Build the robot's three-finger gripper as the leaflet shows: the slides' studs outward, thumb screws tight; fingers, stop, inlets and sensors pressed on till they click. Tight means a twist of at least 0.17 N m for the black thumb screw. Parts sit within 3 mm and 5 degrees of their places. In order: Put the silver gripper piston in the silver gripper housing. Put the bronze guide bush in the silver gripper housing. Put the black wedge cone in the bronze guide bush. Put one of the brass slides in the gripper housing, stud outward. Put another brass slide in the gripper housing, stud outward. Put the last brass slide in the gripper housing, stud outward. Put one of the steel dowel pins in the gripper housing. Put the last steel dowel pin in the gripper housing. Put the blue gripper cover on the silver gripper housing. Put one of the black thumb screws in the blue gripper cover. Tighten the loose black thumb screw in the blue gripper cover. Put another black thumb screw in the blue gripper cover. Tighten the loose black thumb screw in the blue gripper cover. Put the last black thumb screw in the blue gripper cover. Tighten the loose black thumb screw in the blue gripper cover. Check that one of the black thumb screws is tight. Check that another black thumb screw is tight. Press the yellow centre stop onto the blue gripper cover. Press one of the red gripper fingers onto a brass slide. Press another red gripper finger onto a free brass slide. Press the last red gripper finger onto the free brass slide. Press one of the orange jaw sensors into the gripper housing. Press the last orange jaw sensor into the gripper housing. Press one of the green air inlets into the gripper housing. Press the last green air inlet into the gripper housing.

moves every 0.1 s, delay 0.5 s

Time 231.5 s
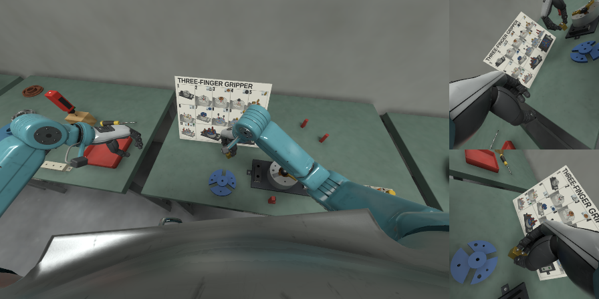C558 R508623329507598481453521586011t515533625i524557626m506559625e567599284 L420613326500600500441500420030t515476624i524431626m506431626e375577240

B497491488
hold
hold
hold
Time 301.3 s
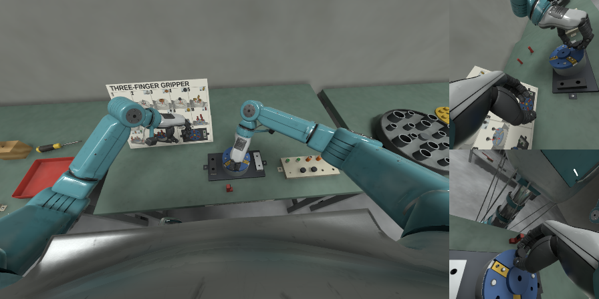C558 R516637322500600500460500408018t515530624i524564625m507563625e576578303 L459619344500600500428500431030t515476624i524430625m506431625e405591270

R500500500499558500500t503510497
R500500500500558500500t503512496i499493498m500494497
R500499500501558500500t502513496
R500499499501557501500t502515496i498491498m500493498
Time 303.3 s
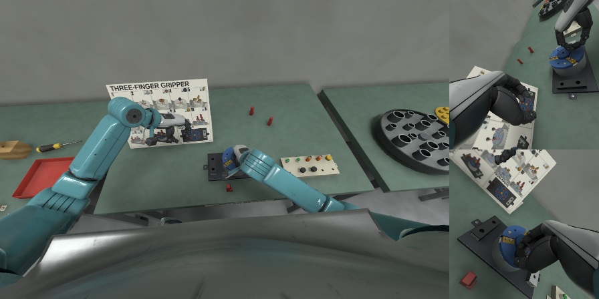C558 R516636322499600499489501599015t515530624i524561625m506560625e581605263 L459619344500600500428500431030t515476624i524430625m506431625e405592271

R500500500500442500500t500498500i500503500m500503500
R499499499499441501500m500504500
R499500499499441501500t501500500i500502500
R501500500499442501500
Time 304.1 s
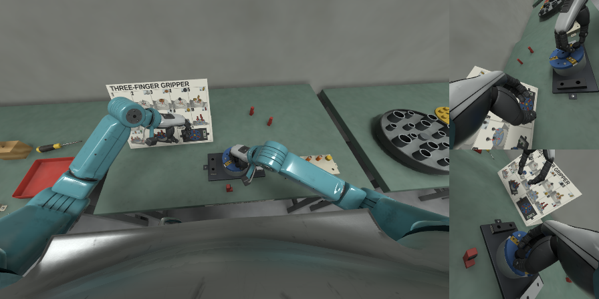C558 R516637322501600499434501575024t514526624i523566625m506565625e596596271 L459619344500600500428500431030t515476624i524430625m506431625e405592271

R499499500499441501500t500505500i500496500m500496500
R499499499499441501500
R498499499500441501500t500505500i500495500m500496500
R499499500500441500500t500502500i500499500m500500499
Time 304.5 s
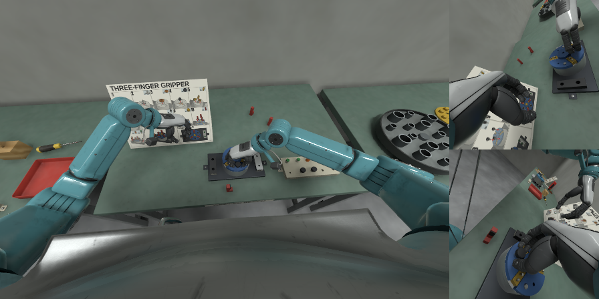C558 R516637322501600499400501502026t515526624i523567625m506567625e599583287 L459620344500600500428500431030t515476624i524430625m506431625e405592270

R499499500500463499500t500507498i500498499m500498499
R499499500499506499500t501513496i499495498m500495498
R500499500500541500500i499494498
R501499499500555500500t501510497
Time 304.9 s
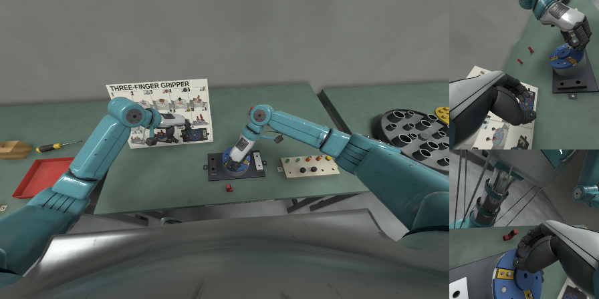C558 R516637322500600500431500427020t515530624i524565625m506564625e584579300 L459620344500600500428500431030t515476624i524430625m506431625e405592270

R500499499500558500500t501510497i499494499m500495499e548509474
R500500500500558500500t502512496i499493498m500494498
R500500500500557501500t503514496i499493498
R500500500500556501500t502513496
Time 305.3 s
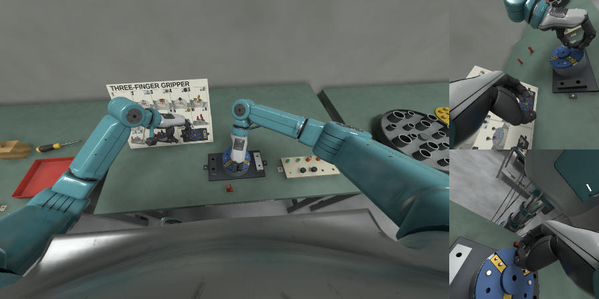C558 R516637322501600500469500405016t515532624i524563625m506563624e574577305 L459620344500600500428500431030t515476624i524430625m506431625e405591270

R499499500500555501500t502512496i499494498e519516466
R499499500500556500500t502511496e505527461
R499500500500557500500t502511497i499495499m500496499
R499500500500558500500t502511497
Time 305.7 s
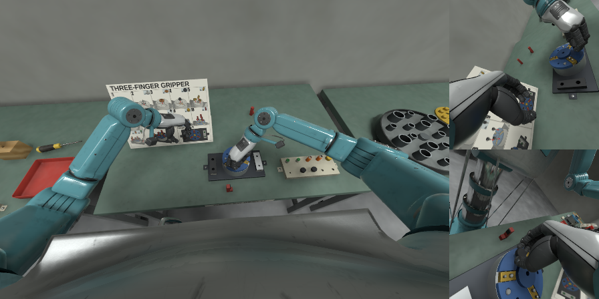C558 R516637322501600500409501458015t515533624i524563625m506562625e592581294 L459620344500600500428500431030t515476624i524430625m506431625e405592270

R499499501500558500500
R499500501500558500500t503511497
R499500501500559499500t502507498i499498499m500498499
R499499501500559499500t500502500i500500499m500501500
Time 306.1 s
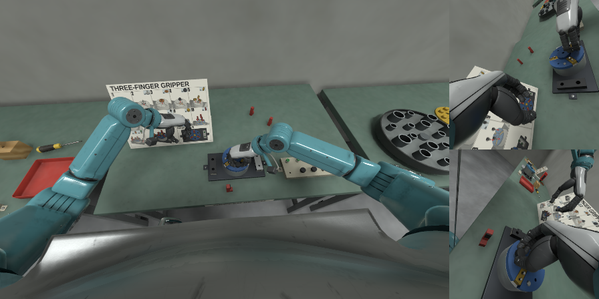C558 R516637322501600499407501536015t515532624i524562625m506562624e601588280 L459620344500600500428500431030t515476624i524430625m506431625e405592270

R499499501500541499500t499500500i500501500
R499500501500498499500t500500499i500502500m500502500
R499501500500460499500t501500499i500503500m500503500
R501501500500444499500t502499499i500504500m500504500e557478522
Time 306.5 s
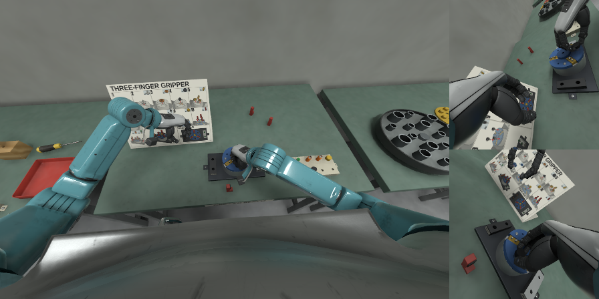C558 R516637322499600499464501593015t515531624i524561625m507561625e588602266 L459620344500600500428500431030t515476624i524430625m506431625e405592271

R501501500500442499500
R500501499499442500500t500499500
R500501499499441500500
R501501500499441500500m500501500
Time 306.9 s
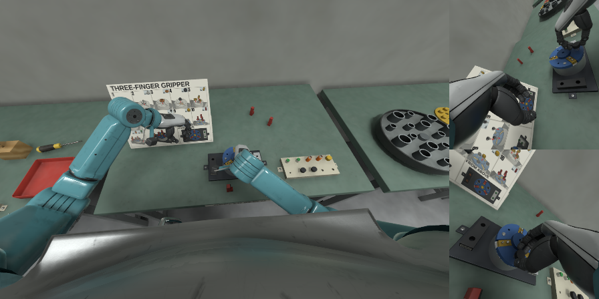C558 R516636322498600500511501599019t513529625i524562625m507562625e574608260 L459620344500600500428500431030t515476624i524430625m506431625e405592271

R501500501499442501500i500501500
R500500501498442501500
R500500501499442500500t501500500
R500499500499442501500m500501501
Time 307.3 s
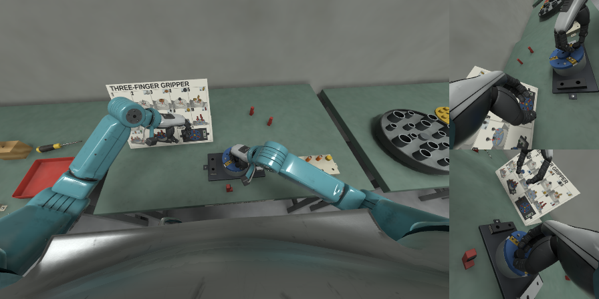C558 R516636322500600500436500577024t515527624i524566625m507566625e595597270 L459619344500600500428500431030t515476624i524430625m506431625e405592270

R500499500499441501500t501504501i500497501m500497501
R499499500499441500500t500504500m500496500
R499499500499441500500t500504500i500496500m500495500
R499499499499441499500i500498499m500498499
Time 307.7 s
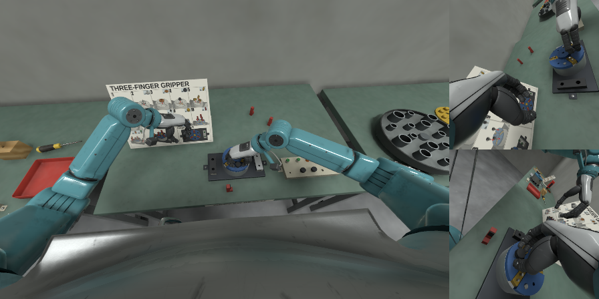C558 R516637322501600500400501504025t514527624i524567625m507567625e599584286 L459619344500600500428500431030t515476624i524430625m506431625e405592270

R500499499499458499500t500507499i500496499m500497499
R500499500499502499500t501513496i499494498m499494497
R501499500500540499500t501518494i499492498m499493497
R501499499500555500500t501515495
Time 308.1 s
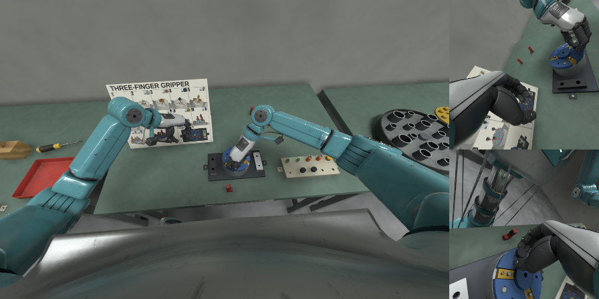C558 R516637323500600501430500429021t515529625i524565626m507565626e585579299 L459619344500600500428500431030t515476624i524430625m506431625e405591270

R500499499500557500500i499492498m500493498
R500499500500558500500t503513496i499493498e545508471
R500499500500558501500t503512496m500494498
R500500500500556501500t503511497i498495498
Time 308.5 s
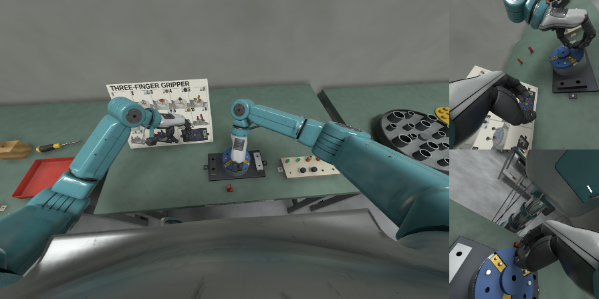C558 R516637322501600500471500404016t515532624i524563625m507562625e574577305 L459620344500600500428500431030t515476624i524430625m506431625e405591270

R500500500500555501500t502509498m500496499
R499500500500555500500i499496499
R499499500500555500500
R499500500500556500500t501509497m500497499
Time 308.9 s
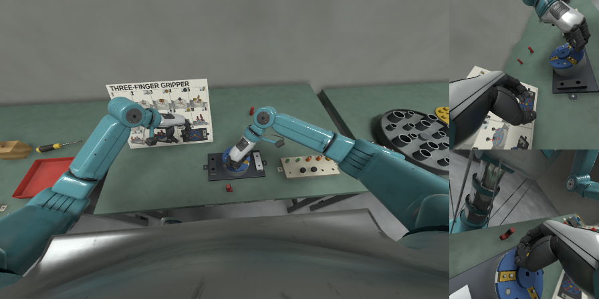C558 R516637322502600500410501456014t514533624i524562625m506562625e591582294 L459619344500600500428500431030t515476624i524430625m506431625e405592270

R499500501501557500500t502508498
R499500501501558500500t502507498i499497499m500498499
R499499501501554500500t502506498i499498499
R499499501500533499500m500499499
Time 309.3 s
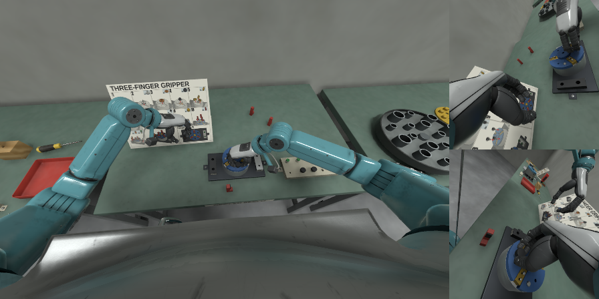C558 R516637322501600499406501534015t515532624i524563625m506562625e601586281 L459620344500600500428500431030t515476624i524430625m506431625e405592270

R499500501500512499500
Rt503510498
Rt503513496i500497499m500498499
R499500500500500499500t503514496i499496499m500497499
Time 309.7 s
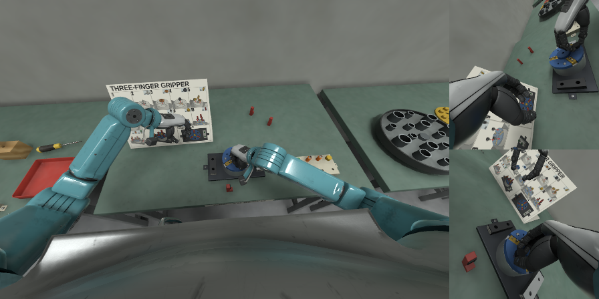C558 R516637322499600499460501592015t515531624i524562625m506561625e591600268 L459619344500600500428500431030t515476624i524430625m506431625e405592271

R499500501500514499500t501506499i500498500m500499500
R499500502499536500500t500499500i499500500m500501500
R499500501499523500500t500498500i500501500
R499500501500483499500t501498500i500502500m500503500
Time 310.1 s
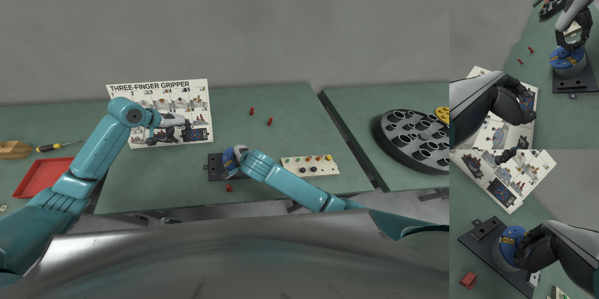C558 R516637322499600500489500599016t514530624i523562625m506561624e583604265 L459619344500600500428500431030t515476624i524430625m506431625e405592271

R500500501500453499500t501498500i500503500m500503500
R501500500500444500500m500503500e556473523
R500501499499442500500t500499500
R500501499499441500500
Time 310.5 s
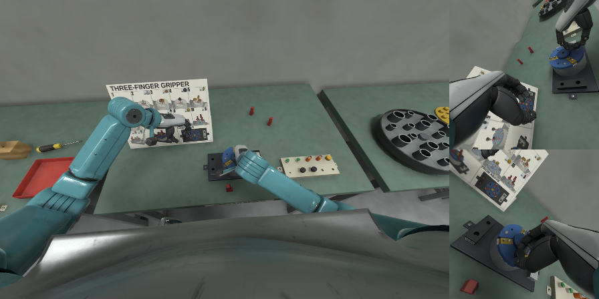C558 R516637322499600500512500599016t514530625i524561625m506561624e575607263 L459619344500600500428500431030t515476624i524430625m506431625e405592271

R500500500499442501500i500501500m500502500
R501500500499444501500i501502501m500502501
R501500501499445501500
R500499501499445501500
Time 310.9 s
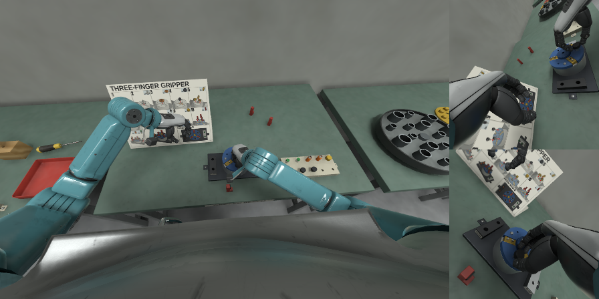C558 R516636323500600500467500594022t515527625i523564625m506564624e588601267 L459619344500600500428500431030t515476624i524430625m506431625e405592270

R499499501499444501500
R499499500499443501500
R499499500499442500500t500506500i500495500m500495500
R499499500499441500500
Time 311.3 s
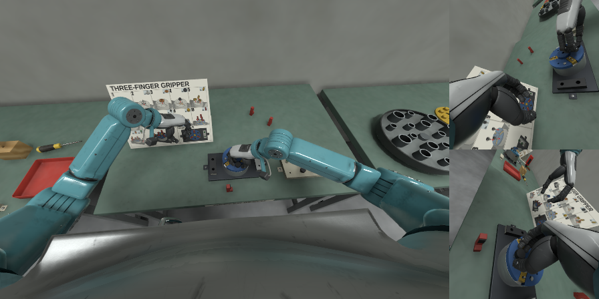C558 R516637322501600500408501539025t515526625i523565625m506566625e601586281 L459620344500600500428500431030t515476624i524430625m506431625e405592270

R499499500499441500500t500502500i500498500m500499500
R499500499499442500500t501504499i499497499m500499499
R500499500499463499500t501507497i499496498m500498498
R500499500500507499500t501508497m500497498
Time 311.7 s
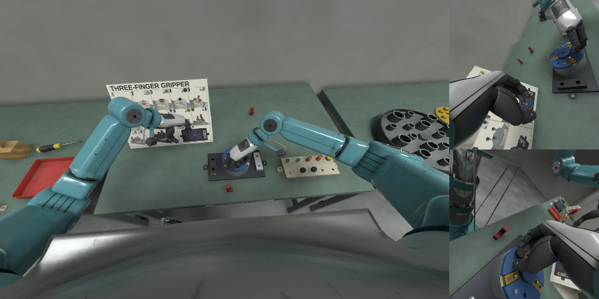C558 R516637323500600500408501461026t515526625i524567626m506567625e594579294 L459620344500600500428500431030t515476624i524430625m506431625e405592270

R500499500500542499500t500511496i499494498m500496498
R500499499500556500500t501514496i499492498m500494498
R500499500500557500500t502516495m500493498
R499499500500557500500i498492498
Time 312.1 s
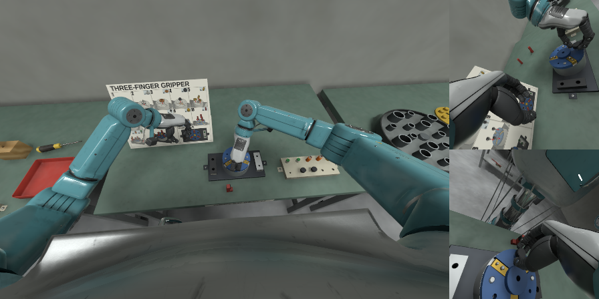C558 R516637322500600500468500405018t515530625i524563626m506564625e575576305 L459620344500600500428500431030t515476624i524430625m506431625e405592270

R499499500500557500500t502516495i498491497m499492497e540505472
R499499500500556501500t502515496i498492498m499493498
R499499500500555501500t501513496i499493498m499494498e520516466
R499499501500555501500t501512496i499494498m500496498e507527462
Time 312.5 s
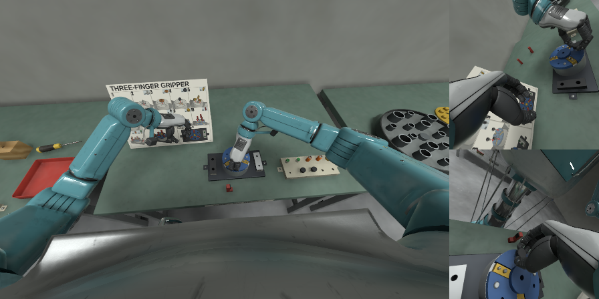C558 R516637322501600500434500425015t515533623i524562625m506563624e583578300 L459619344500600500428500431030t515476624i524430625m506431625e405592270

R499500501500556500500t501510497i499495498m500497499
R499500501500557500500t501509498i499496499m500498499
R499500501501558500500t501509498i499497499
R500500502501558499500
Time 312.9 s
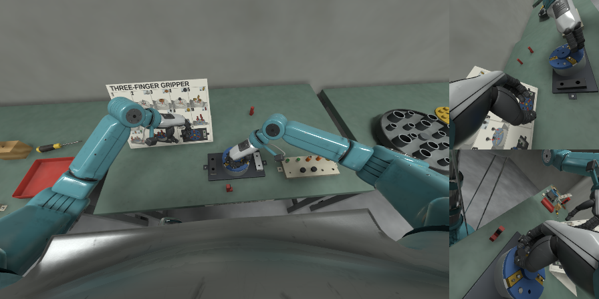C558 R516637322501600499400501497014t515533624i524562625m506562624e599581289 L459619344500600500428500431030t515476624i524430625m506431625e405592271

R500500502500558499500t501506498i499498499m500499499
R500500502500558499500t500502500i500499500m500499500
R500500501500545499500t501500500i500501500m500501500
R500500500500503498500t501500499i500502500m500502500
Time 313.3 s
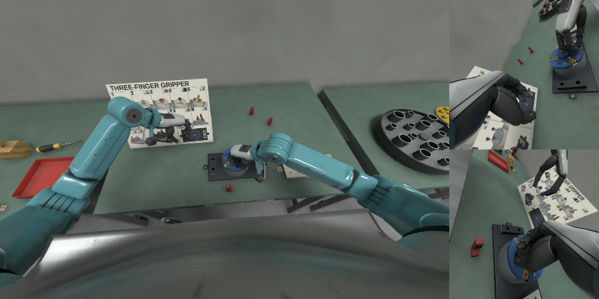C558 R516636322500600498428501570015t515532624i524561625m506562624e598593274 L459619344500600500428500431030t515476624i524430625m506431625e405591271

R500501500500463498500t502500499i500503500m500504500e538486512
R501501500500445499500t501499499i500504500m500504500
R501501499499442500500t500499500
R500501499499441500500m500501500
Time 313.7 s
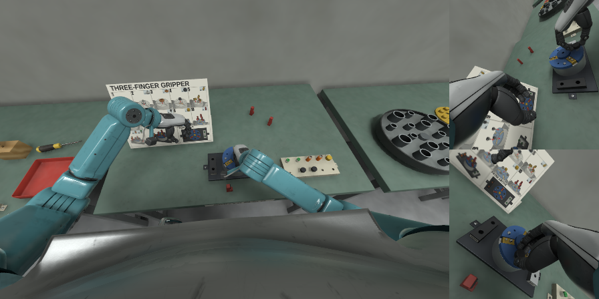C558 R516636322498600499503501600017t514530625i524561625m506561624e578606263 L459619344500600500428500431030t515476624i524430625m506431625e405591271

R500501500499442500500t500499500i500502500
R501501500499443500500m500501501
R501501500499444501500
R500500501499445501500
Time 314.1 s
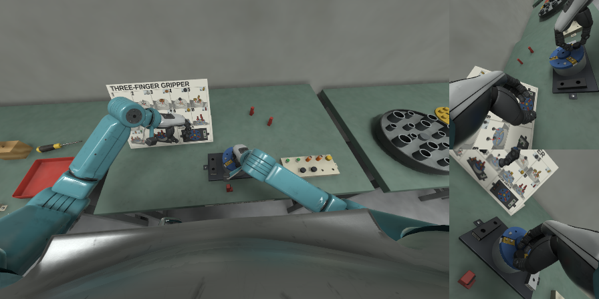C558 R516636323500600500474500597022t515527624i524564625m506565624e586603265 L459619344500600500428500431030t515476624i524430625m506431625e405592271

R500500501499445500500
R500500500499443500500
R500500500498442500500t500502500i500499500m500498500
R499499500498441500500t500504500i500497500m500495500
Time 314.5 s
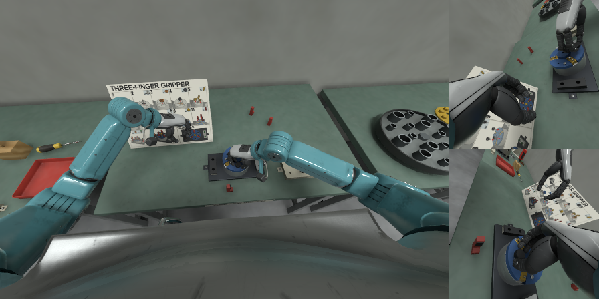C558 R516637322501600500411501546025t515527624i524566625m506566624e601589278 L459620344500600500428500431030t515476624i524430625m506431625e405592270

R499499500499441500500
R499499499499441500500t500504500i500497500
R500499499499449500500t500499500i500501500m501500500
R500499500499488499500t501504499i500499500m500498499
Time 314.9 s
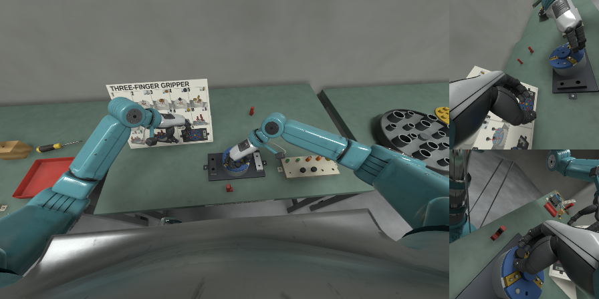C558 R516637322501600501405501469025t515527624i524567625m506567625e595581292 L459620344500600500428500431030t515476624i524430625m506431625e405592270

R501500500500530499500t501512497i499495499m500495498
R502500499500552499500t502519494i499491497m499491496
R502500499500557500500e549510476
R501500499499558500500i499492498m500491497
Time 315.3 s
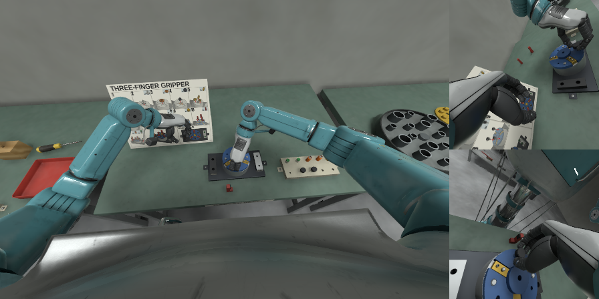C558 R516637322500600500459500409018t515530624i524564625m506563625e576577304 L459620344500600500428500431030t515476624i524430625m506431625e405592270

R500499499499558500500t504515495m500492497
R500499499500557501500
R500500499500556501500t503513496m500493498e525514466
R499500499500556501500t503512496i499494498m500494498e512524461
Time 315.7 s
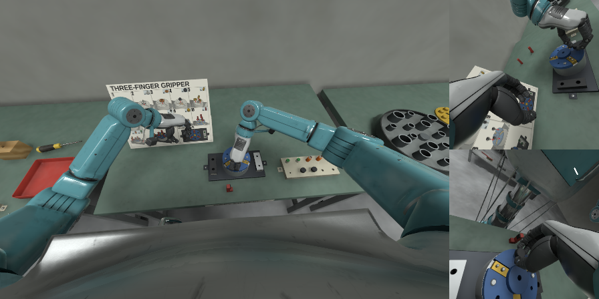C558 R515637322501600500441501419014t514533624i524563625m506561625e581578301 L459620344500600500428500431030t515476624i524430625m506431625e405592270

R499500499500557500500t503511497m500495498
R499500499500558500500t503510497i499495498m500496498
R499500500500558500500i499496499
R498500500501558500500t502509498m500497499
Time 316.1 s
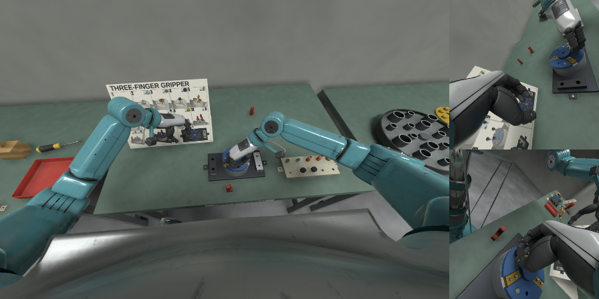C558 R516636322501600499401501489014t514533623i524563625m506560624e598581290 L459619344500600500428500431030t515476624i524430625m506431625e405591270

R498500500501556500500t502510497
R499500500501538500500
R499500501500516499500
Rt504510498i499497499
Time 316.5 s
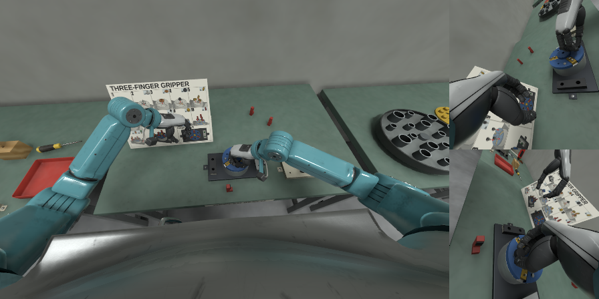C558 R516637322500600499424501565014t515532624i524562625m506560625e599592274 L459619344500600500428500431030t515476624i524430625m506431625e405592270

Rt504509498
Rm500498499
R498500501500510500500t502505499i500499500m500499500
R499500501500532500500t500501500i500499500m500501500
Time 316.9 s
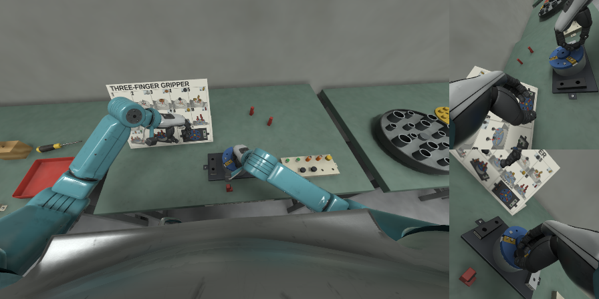C558 R516636322499600499486500599015t514531624i524562625m507560625e583604264 L459619344500600500428500431030t515476624i524430625m506431625e405592271

R499500501500529500500t499499500i500501500
R498500500500493499500t500499500i500502500m500502500
R499501501500458499500t501499500i500503500m500502500
R500501500500444500500t501498499i500504500m500503500e557476521
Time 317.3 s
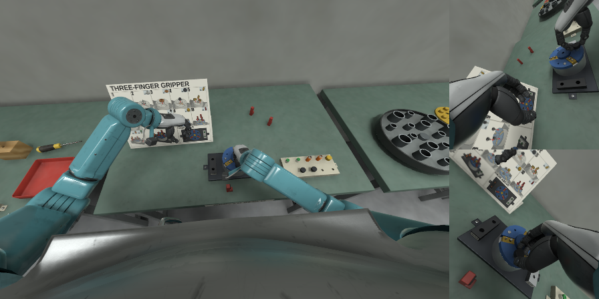C558 R516636322500600499489501599015t515531624i524562625m507559625e582605264 L459619344500600500428500431030t515476624i524430625m506431625e405592271

R500500499500442501500i500502500m500503500
R499500499499442501500
R500500500499442501500t500499500m500503500
R501500501499442501500i500501500m500503500
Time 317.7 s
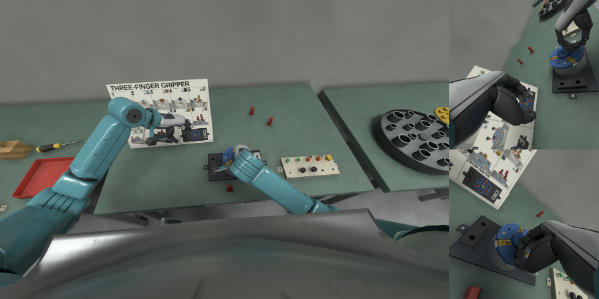C558 R516636322500600499510501600018t513528625i524563625m507561625e575607261 L459620344500600500428500431030t515476624i524430625m506431625e405592271

R501500501499442501500
R500500501499443501500
R499499501499442501500t501500500
R499499500499442501500
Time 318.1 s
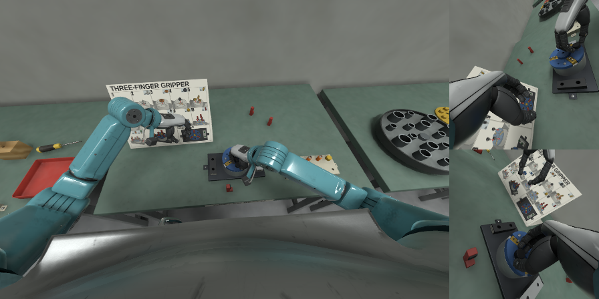C558 R516637322501600500434501575023t514527624i524566625m507564625e596596271 L459620344500600500428500431030t515476624i524430625m506431625e405592270

R499499500499441501500t501504500i500496500m500496500
R499499500499441500500
R499499500499441500500m500496500
R499499499500442499500t500503500i500501500m500500501
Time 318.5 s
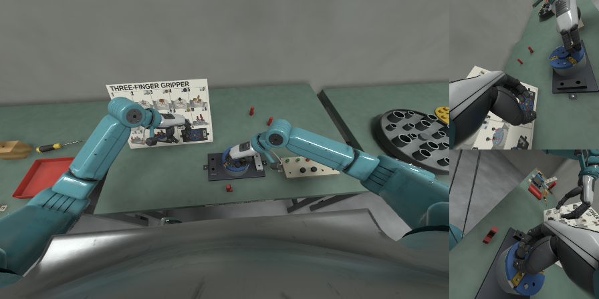C558 R516637322501600500400501502026t514526624i524567625m507567625e600583287 L459620344500600500428500431030t515476624i524430625m506431625e405592270

R500499499500463499500t500499500i499500500m499500500
R500499500500507499500t500505499i499497499m500497499
R501500500500542499500t501512496i499492498m500493497
R501500500500556500500t502518494i499490497m500491496
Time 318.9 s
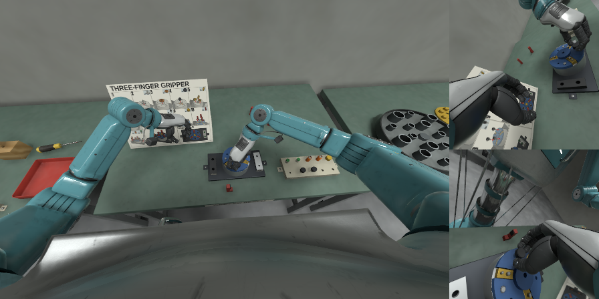C558 R516637323500600500432500427021t515529624i524565625m507564625e584579300 L459620344500600500428500431030t515476624i524430625m506431625e405592270

R500500500500558500500
R500500500499559500500
R500500500500558501500
R500500500500556501500
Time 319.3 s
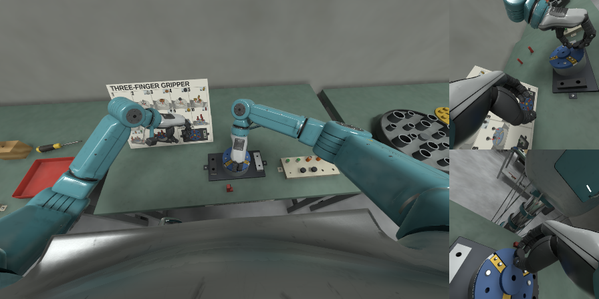C558 R516636322500600500469500405019t515530624i523564625m506563625e574576305 L459620344500600500428500431030t515476624i524430625m506431625e405592270

R499500499500555501500m499493498
R499500499500556500500e507525463
R499500500500558500500
R499500500500558500500
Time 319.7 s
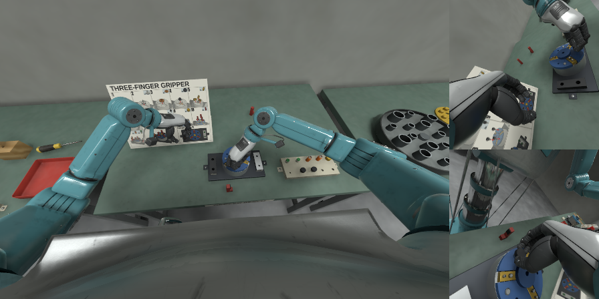C558 R516637322501600499410501457014t515533623i524562625m506561624e592581294 L459620344500600500428500431030t515476624i524430625m506431625e405592270

R499500501501558500500
R499500501501558500500
R499500501500559500500t502509498i499496499m500497499
R499500502500559499500t500502500i500499500m501500500
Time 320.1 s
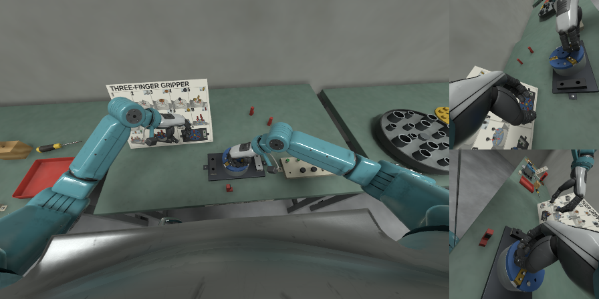C558 R516637322501600499407501536014t515533623i524562625m506560624e601587280 L459620344500600500428500431030t515476624i524430625m506431625e405592270

R499500501500541499500t500500499i500501500m500501500
R499500501500498499500t500500499i500503500m500503500
R500501501500460499500t501500499i500504500m499503500e542487513
R501501500500444499500t502500500i500502500
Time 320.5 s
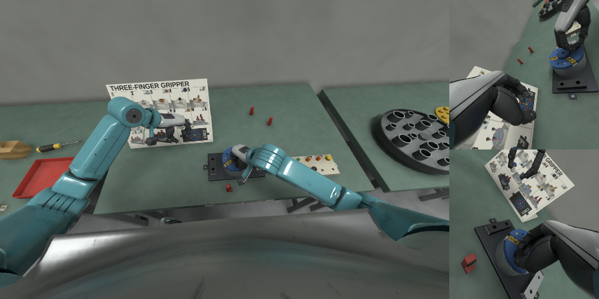C558 R516636322499600499464500593014t515532623i523562625m506560624e588602266 L459619344500600500428500431030t515476624i524430625m506431625e405591271

R501501499500442500500i500501500
R499500499499442501500m500501500
R500500500499441500500t500501500
R501500501499441500500
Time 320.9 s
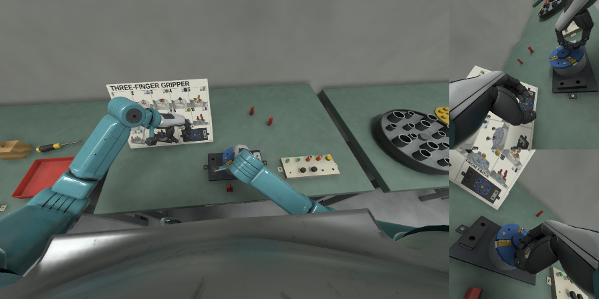C558 R516636322499600500511501599018t513529623i523562625m506561624e574608260 L459619344500600500428500431030t515476624i524430625m506431625e405591271

R501500501499442501500
R500500501498442501500t500499500i500501500m500502500
R500499501499442501500i500502501m501503501
R499499500499442501500t500498501
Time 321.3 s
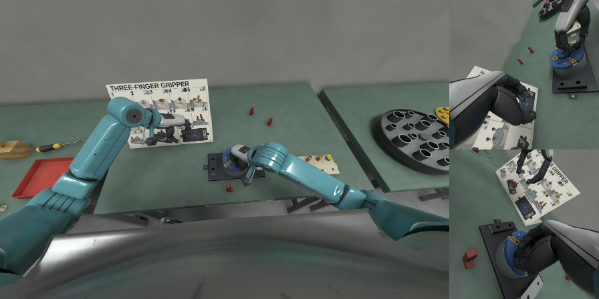C558 R516636322500600500436500577021t515528624i523565625m505563624e595597270 L459619344500600500428500431030t515476624i524430625m506431625e405592270

R499499500499441501500t500502501i500498501m501497501
R499499500499441500500t500503501i500495500m500495500
R499499500499441500500t500505500
R500499499499442500500t500504499m500499499
